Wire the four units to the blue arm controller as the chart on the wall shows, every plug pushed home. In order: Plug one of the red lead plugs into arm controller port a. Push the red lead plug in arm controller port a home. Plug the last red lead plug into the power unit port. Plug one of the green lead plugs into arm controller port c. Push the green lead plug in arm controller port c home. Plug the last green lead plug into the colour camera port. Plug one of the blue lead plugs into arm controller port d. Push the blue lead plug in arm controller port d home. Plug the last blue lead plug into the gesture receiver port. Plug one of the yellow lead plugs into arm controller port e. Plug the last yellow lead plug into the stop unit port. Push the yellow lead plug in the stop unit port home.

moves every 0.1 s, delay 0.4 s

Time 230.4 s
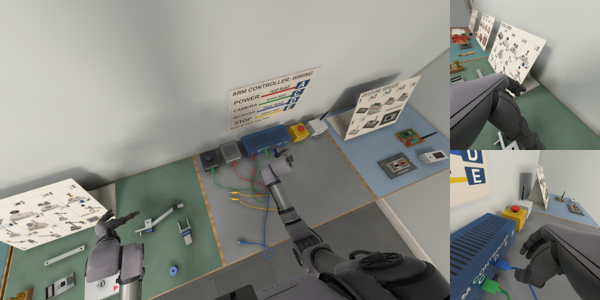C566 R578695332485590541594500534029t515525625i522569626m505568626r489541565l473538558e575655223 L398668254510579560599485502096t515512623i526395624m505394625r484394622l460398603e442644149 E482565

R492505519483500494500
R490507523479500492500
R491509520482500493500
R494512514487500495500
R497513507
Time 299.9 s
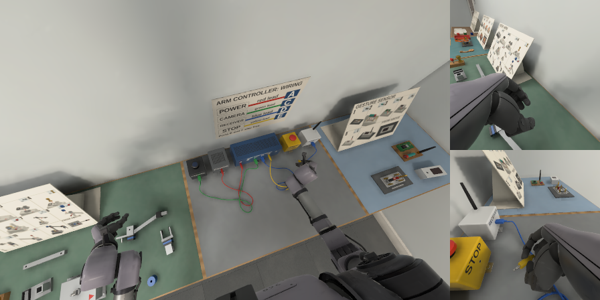C566 R610704326484581556598519499000t506540605i521552609m505545562r488543556l472540551e602647218 L398665252511578562599486500024t515473624i522434625m505433625r489460566l473462560e437640143 E482565

Rt512510497i499489493
R499500501499500500500
R499501503496502500500
R499502506491504499500
R498503511484507498500
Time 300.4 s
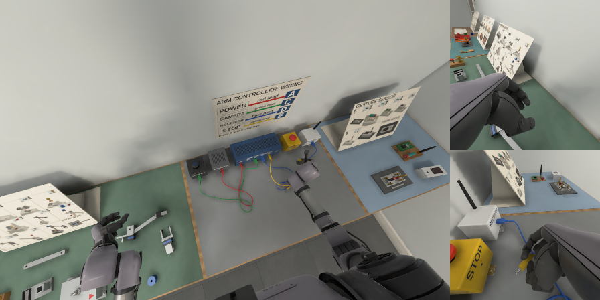C566 R611705327483581556598522499000t505540606i521550609m505545562r488543555l472541550e604646220 L398665251511578562599486500024t515473624i522434625m505433625r489460566l473462560e437640143 E482565

R497504515478509497500t509515492i499486489m500499501r500499501l500499501
R495504520476510497500t510518490i499483487
R494504522478509498500t510520489i499481485
R494502520485506498500t510522487i498480483
R495500516t511524485i498478481
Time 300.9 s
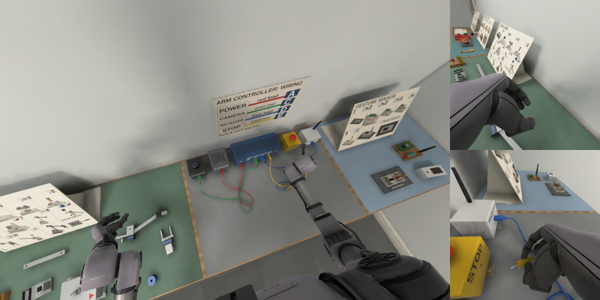C566 R610706330488590543597519488000t508538608i521552611m505546561r488544555l472541550e599648228 L398665251511578562599486500024t515473624i522434625m505433625r489460566l473462560e438640143 E482565

R497500508t511523486
Rt512518490i499483486m500501499r500501499l500501499
Rt512513494i499488490
Rt513506499i500495496m500500501r500501500
Rm500499502r500499502l500499502
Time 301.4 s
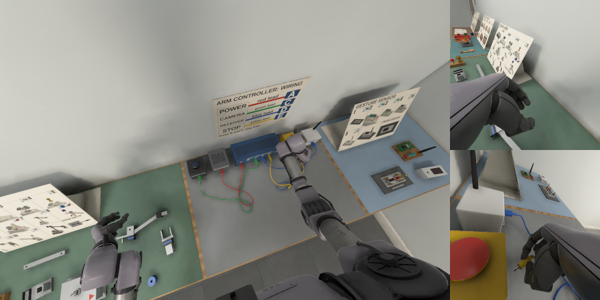C566 R608708338494598519596511474000t505540607i521550610m505545562r488543556l472540551e585647253 L398665252511578562599486500024t515473624i522434625m505433625r489460566l473462560e438640143 E482565

Rt513508497i500492494m500499503
Rt512513493i499485489m500500501
hold
hold
hold
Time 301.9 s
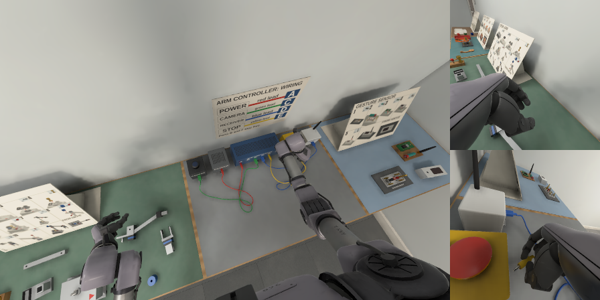C566 R608708338494598519596511474000t507539608i521552611m505545563r488543556l472540551e584647254 L398665251511578562599486500024t515473624i522434625m505433625r489460566l473462560e437640143 E482565

Rt509515493m500500499r500500499l500500499
hold
hold
R500500501500503501500
R500499502500507502500
R500499503499512502500
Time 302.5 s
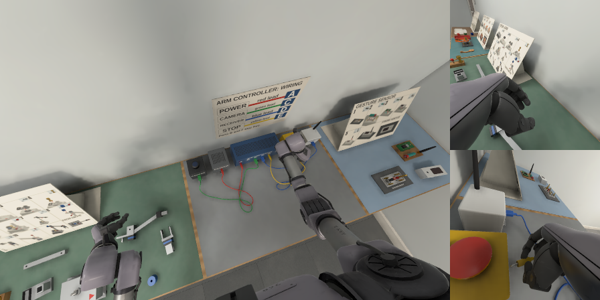C566 R608708338494598519596511474000t508539609i521552612m505545563r488543556l472540552e584647254 L398665251511578562599486500024t515473624i522434625m505433625r489460566l473462560e437640143 E482565

R500499503499514502500
R499499504499513503500
R500499502499509502500t508515492i499485489
R501500501
R500500500500501500500
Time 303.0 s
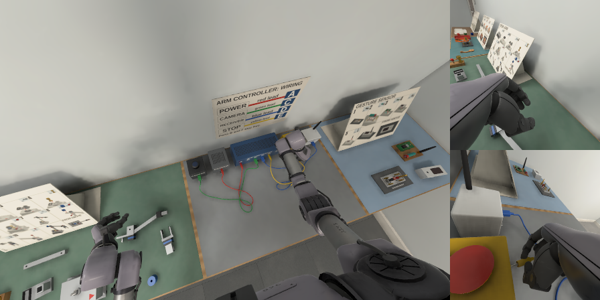C566 R608708339494598520592513463000t508539609i521552611m505545563r488543556l472540551e583646257 L398665251511578562599486500024t515473624i522434625m505433625r489460566l473462560e437640143 E482565

hold
hold
R499500499500501500500
R497500499
R496500502
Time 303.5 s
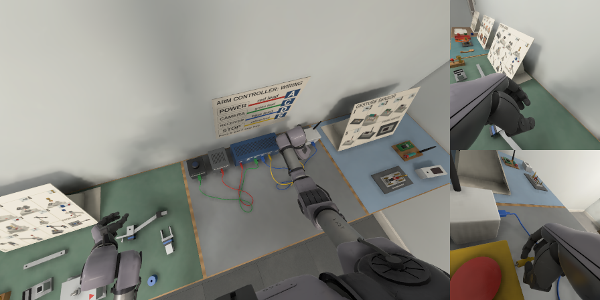C566 R608707340494598520587515453000t507539609i521552611m505545563r488543556l472540551e582644262 L398665251511578562599486500024t515473624i522434625m505433625r489460566l473462560e437640143 E482565

R497500504
R498499505
R498499504
hold
R499499503t508516492i499484489
Rt509518490i499482486
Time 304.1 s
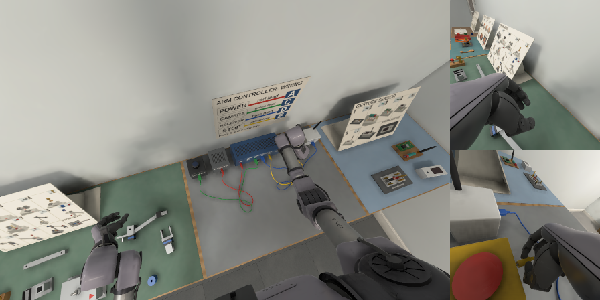C566 R606707341494598520586515452000t507539609i521552611m505545563r488543556l472540551e581644263 L398665251511578562599486500024t515473624i522434625m505433625r489460566l473462560e437640143 E482565

Rt509521488i498480484
Rt510522486i498478481
Rt511524484i498476479
Rt512525483i498474477
hold
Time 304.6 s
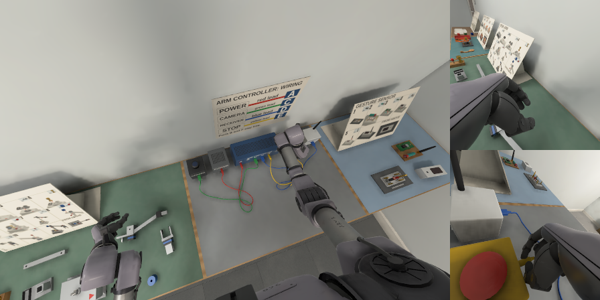C566 R606707342494598520586515452000t507540608i521552612m505545563r488543556l472540551e580643264 L398665251511578562599486500024t515473624i522434625m505433625r489460566l473462560e437640143 E482565

R497500501
R496500503
R494500505
R493499507
R492498509
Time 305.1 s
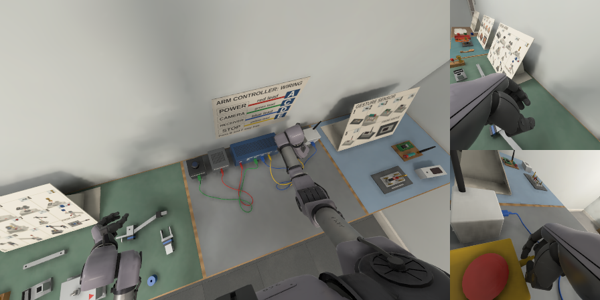C566 R606707342494598520586515452000t505542607i521552611m505545563r488543556l472540551e580643264 L398665251511578562599486500024t515473624i522434625m505433625r489460566l473462560e437640143 E482565

R491498510t514521486
R490499510
R490499511
R490498510t516519486i498473476
R490498509
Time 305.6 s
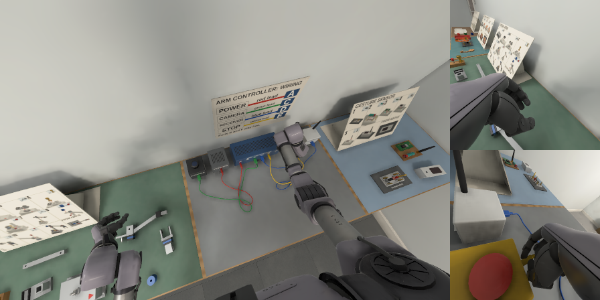C566 R606707343495598519586514451000t504545606i521553611m505545563r488543556l472540551e578642267 L399665251511578562599486500024t515473624i522434625m505433625r489460566l473462560e437640143 E482565

R491499509
R492499509
R492499509
hold
hold
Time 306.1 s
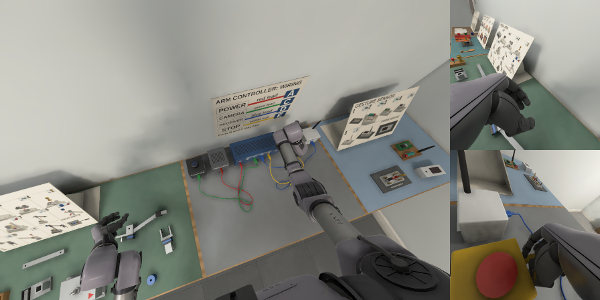C566 R606707345495598519586514451000t503547606i521553611m505545563r488543556l472540551e577641269 L399665251511578561599486500024t515473624i522434625m505433625r489460566l473462560e437640144 E482565

R490498509
R488498509
R487499509
hold
hold
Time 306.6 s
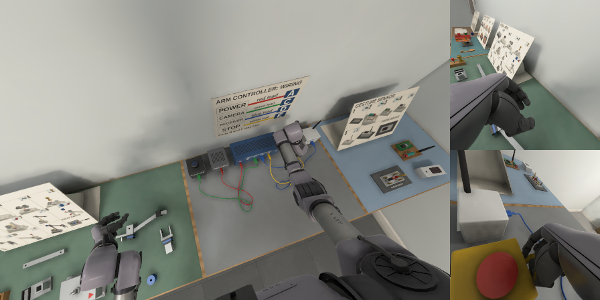C566 R606707345495598519586514451000t503547606i521552611m505545563r488543556l472540551e577641269 L399665251511578561599486500024t515473624i522434625m505433625r489460566l473462560e437640144 E482565

R488499509
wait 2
R489500510
R490501510
hold
R490500510501499501500
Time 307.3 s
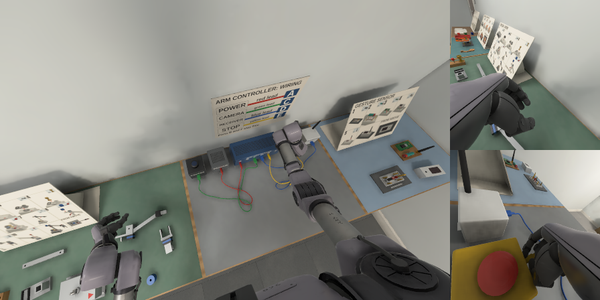C566 R605707345495598519586514451000t503547606i521553611m505545563r488543556l472540551e577641269 L399665251511578561599486500024t515473624i522434625m505433625r489460566l473462560e437640144 E482565

hold
R490500510501499501500
R490500509t511515490i498479484
R494500506500500500500t505505497i500492495
R497500502t500499500i500500501
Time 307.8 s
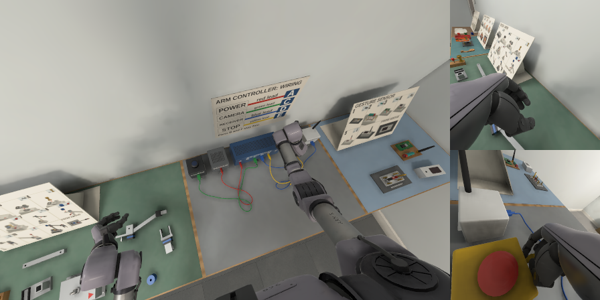C566 R605707345495598519586514451000t503548606i521553611m505545563r488543556l472540551e577641269 L399665251511578561599486500024t515473624i522434625m505433625r489460566l473462560e437640144 E482565

R498500501i500501500
R498499501t501498500
R499493499i500500499
R501487496501498500500t501496500i500502499
R505484488509492499500t505490501i501505498m500499503r500499503l500499502
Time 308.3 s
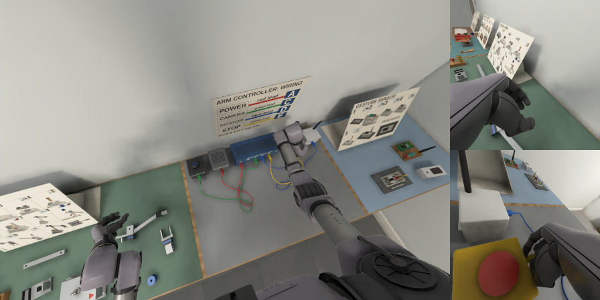C566 R606707345494598520586515451000t501547606i521554612m505545563r488543556l472540551e578641268 L398665251511578562599486500024t515473624i522434625m505433625r489460566l473462560e437640143 E482565

R508484479517485498500t509487502i501507498m500500506r500498506l500499504
R509487472522479497500t510487503i501509499m500500506r500497507l500499504
R509488474524477497500t508490502i501507500m500500506r500499506l500499505
R507490479521480498500t505494501i500504500m500499505r500500504l500499504
R504493485515486500500t503497500i500501500m500499505r500500503l500499504
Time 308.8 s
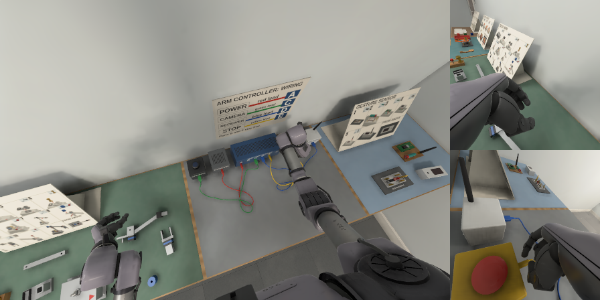C566 R607701342493596528590518459000t504540606i522558611m505544564r488542557l472539552e583645260 L398665252511578562599486500024t515473624i522434625m505433625r489460566l473462560e437640143 E482565

R502496493509491500500i500499500
Rt501500500r500500501
R500500500
hold
hold
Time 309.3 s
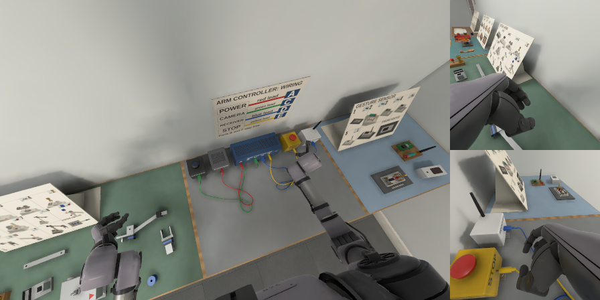C566 R610696332483582555598522497012t514528609i523566610m505543573r489540565l473538559e604646227 L398665251511578562599486500024t515473624i522434625m505433625r489460566l473462560e437640143 E482565

R499502503496500499500
R496505509491499497500
R492509517485498494500
R490514522479497491500
R490516521481497493500
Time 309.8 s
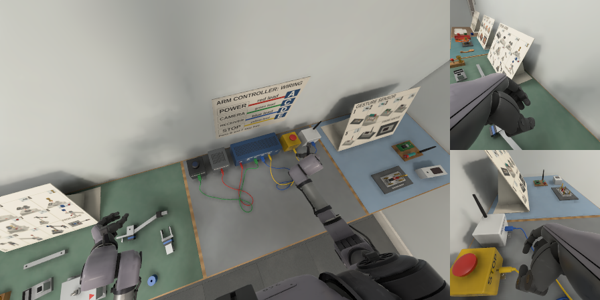C566 R610696332483582555598522499011t515528609i523565610m505543574r489540566l473538559e606645225 L398665251511578562599486500024t515473624i522434625m505433625r489460566l473462560e437640143 E482565

R492517515487498496500
R496517507494500497500
R498515504
R499509502500500500500
R500503501
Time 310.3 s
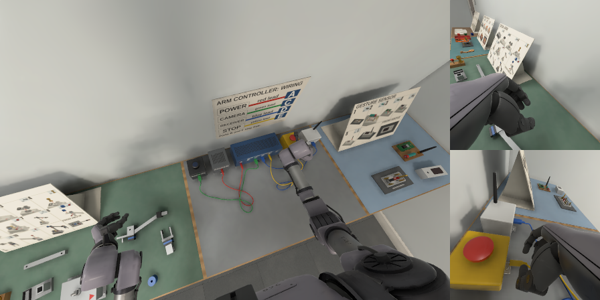C566 R606703340490595529599511499011t515528609i523565610m505543574r489540566l473538560e591649242 L398665252511578562599486500024t515473624i522434625m505433625r489460566l473462560e438640143 E482565

hold
hold
Ri500498500
Rt500504500i499495500
Ri499494500
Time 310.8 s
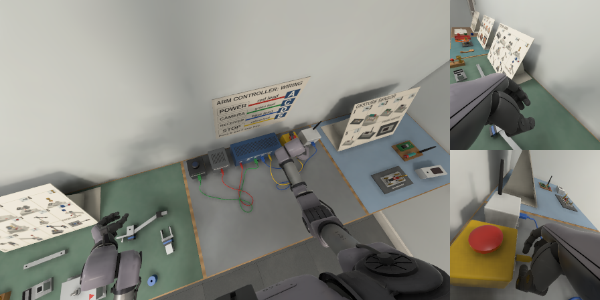C566 R606708342491596526600509498011t515528609i523565610m505543574r489540566l473538560e585649248 L398665252511578562599486500024t515473624i522434625m505433625r489460566l473462560e437640143 E482565

Rt500504500i499494500
Rt500503500i499494500
Ri499494500
Rt500503499i500499499
Rt501501499i500497498
Rt502511494i499488492m500500498r500500498l500500498
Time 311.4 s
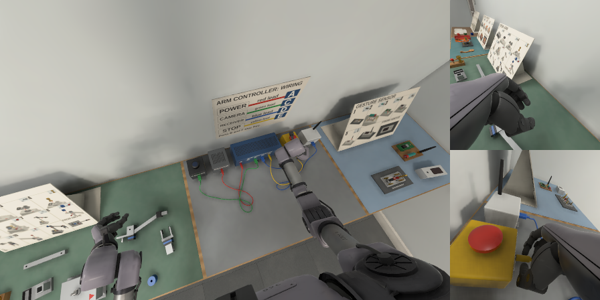C566 R606708341491596526600509498005t515531609i522559610m505543574r489540566l473538560e585649248 L398665251511578562599486500024t515473624i522434625m505433625r489460566l473462560e437640143 E482565

Rt503519489i498480485m500500497r500500497
Rt504524486i498477482m500500497l500500497
Rt504523487i498479483m500500497r500500497
Ri498478483m500500497r500500497l500500498
Rm500500497l500500498
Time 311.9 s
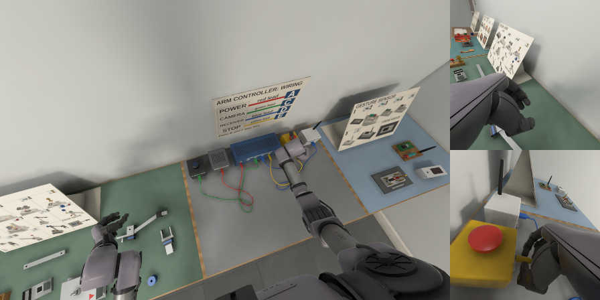C566 R606708341491596526600509498000t515534608i522554609m505544573r489540565l473538559e585649248 L398665251511578562599486500024t515473624i522434625m505433625r489460566l473462560e437640143 E482565

Rt505522487m500500497r500500497l500500498
Rm500500497l500500498
hold
Ri498477482m500500497r500501498l500501498
R499500501
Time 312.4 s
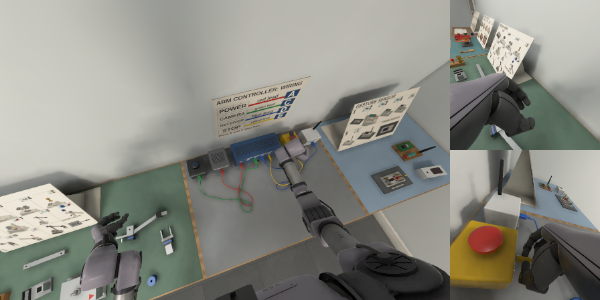C566 R606708342491596526600509498000t514536607i521554609m505544569r489540561l473538555e585649248 L398665252511578562599486500024t515473624i522434625m505433625r489460566l473462560e437640143 E482565

R498500502
R496499504t506522486m500501498r500501498l500501498
R495499505
R494499507
R494498508
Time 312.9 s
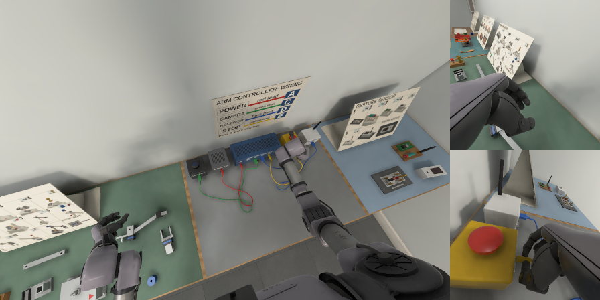C566 R606708342492596526600509498000t514536607i521554609m505544564r488541557l473539553e585649248 L398665251511578562599486500024t515473624i522434625m505433625r489460566l473462560e437640143 E482565

R493497510
R492497511
R491497511
R491497512
hold
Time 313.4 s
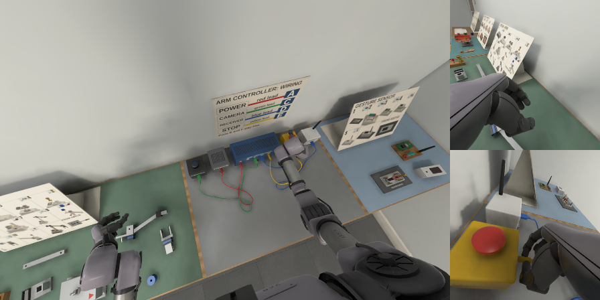C566 R605708343492596525600509497000t513537607i521554609m505545563r488542556l472539551e584648250 L399665251511578562599486500024t515473624i522434625m505433625r489460566l473462560e437640143 E482565

hold
R493498508
R494499508
hold
hold
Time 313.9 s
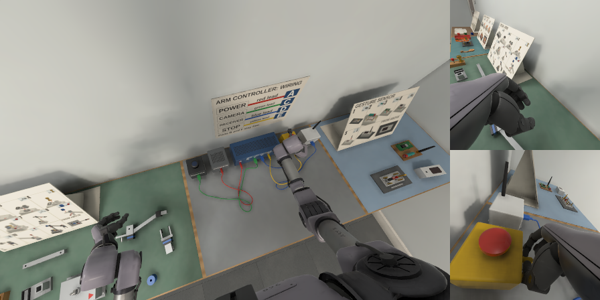C566 R605707345492596525600509497000t512537607i522554610m505545563r488542556l472539551e583648252 L399665251511578562599486500024t515473624i522434625m505433625r489460566l473462560e437640143 E482565

R492498509
R491498509
R490498509
R490499509
hold
R491498508
hold
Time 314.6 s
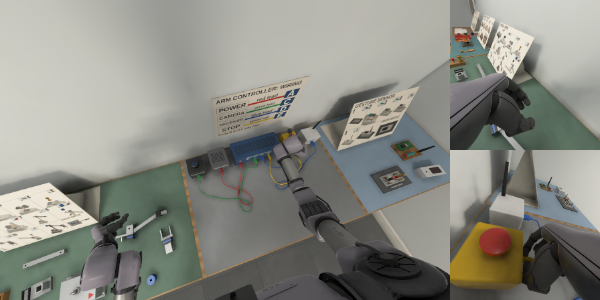C566 R605708345492596525600509497000t512537607i522554610m505545563r488542556l472539551e582648252 L399665251511578561599486500024t515473624i522434625m505433625r489460566l473462560e437640143 E482565

hold
R492499509
R492500509
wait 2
R496500505500500500500t504511495i499487492
R498500501t501500500i500499500
R498500501t500499500i500500501
R498500501i500500499
R499496500500500500500t500499499i500500499
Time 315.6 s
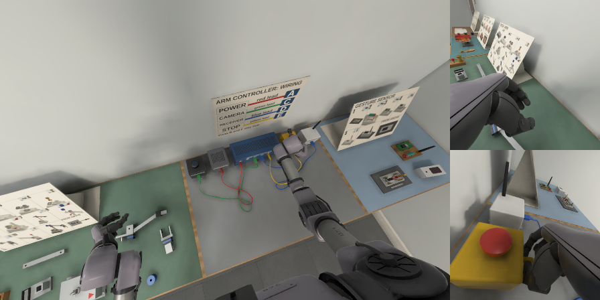C566 R605708345492596526600509497000t511538606i522554609m505545563r488542556l472539551e582648252 L399665251511578561599486500024t515473624i522434625m505433625r489460566l473462560e437640144 E482565

R500491496501500501500i500500499
R504485489505501502500t500495500i500504499m500500501r500500501
R508481481510501504500t503492501i501509499m500499505r500499505l500499504
R511481474517502506500t504493502i501508500m500500506l500499505
R512483471521502507500m500500506r500499505l500499506
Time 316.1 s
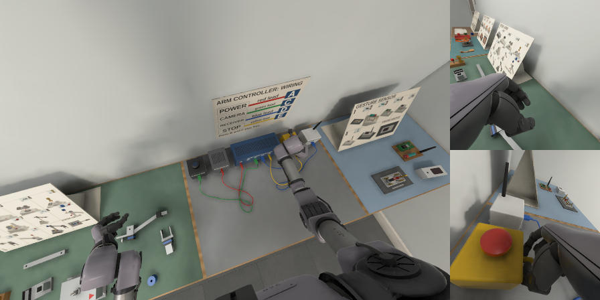C566 R605707345492596526600509497000t511536606i522557610m505545563r488542556l472539551e583648251 L398665251511578562599486500024t515473624i522434625m505433625r489460566l473462560e437640143 E482565

R509489477517501507500t502499501m500500506r500499505l500499505
R506493485512500505500m500499505r500499505
R502496494506500503500m500499504
Rm500500502r500500502l500500501
hold
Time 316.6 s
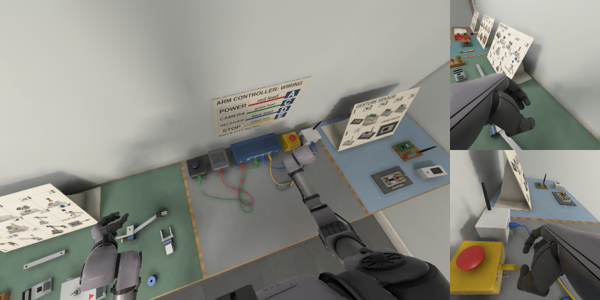C566 R609698335486587547598517497011t514528608i523565609m505544568r489541561l473538556e599648232 L398665251511578562599486500024t515473624i522434625m505433625r489460566l473462560e437640143 E482565

hold
R502496496500502498500t500498500i500502500
R503491490500504495500t501494500i501505500
R504484481499506491500t501491500i501508500
R506477472499508487500t500489501i501510500
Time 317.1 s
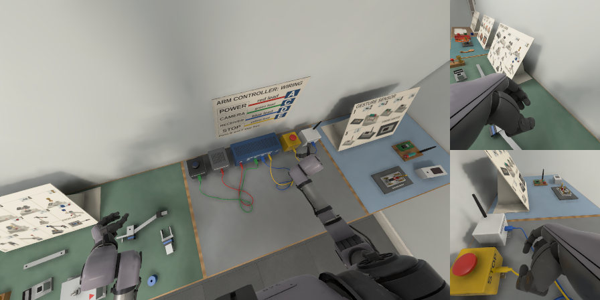C566 R610696332482581556597522499011t515528608i523565610m505543574r489540566l473538559e606645224 L398665251511578562599486500024t515473624i522434625m505433625r489460566l473462560e437640143 E482565

R507471466499510484500t500490503i501510503
R508468462499512482500
R508469464499512483500
R507474469499511485500
R505481478499508489500
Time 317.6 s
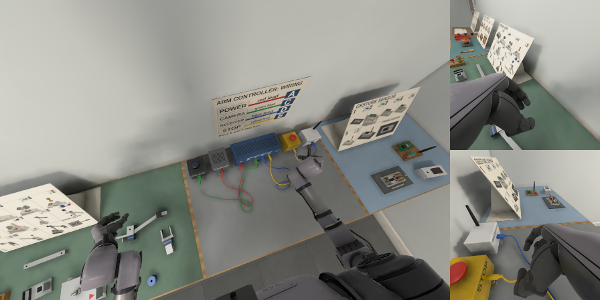C566 R612689324497583556599510491024t516520608i523573610m505544574r489540566l473538559e606645220 L398665252511578562599486500024t515473624i522434625m505433625r489460566l473462560e437640143 E482565

R503488486499505492500
R502495494
hold
hold
R500500500
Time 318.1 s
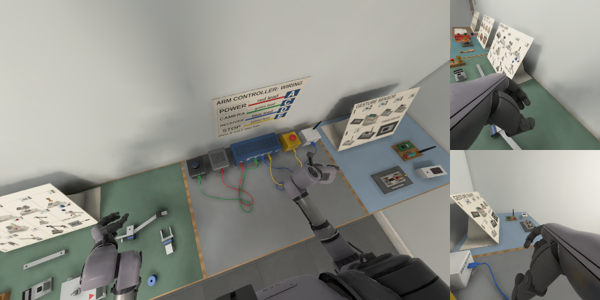C566 R617674307529580552595484473033t515513611i524579613m505544574r489540566l473538559e602646211 L398665251511578562599486500024t515473624i522434625m505433625r489460566l473462560e437640143 E482565

hold
hold
hold
hold
hold
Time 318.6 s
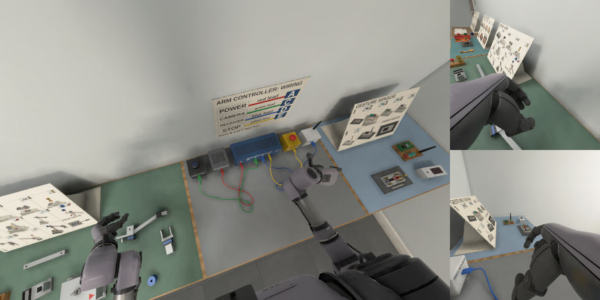C566 R618673306533579551594480471033t515513611i524579613m505544574r489540566l473538559e602646211 L398665251511578562599486500024t515473624i522434625m505433625r489460566l473462560e437640143 E482565

hold
hold
hold
hold
hold
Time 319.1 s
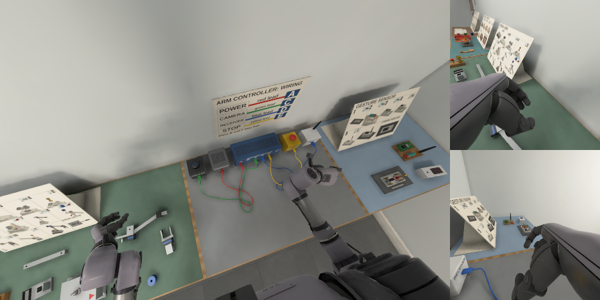C566 R618673306533579551594480471033t515513611i524579613m505544574r489540566l473538559e602646211 L398665251511578562599486500024t515473624i522434625m505433625r489460566l473462560e437640143 E482565

done
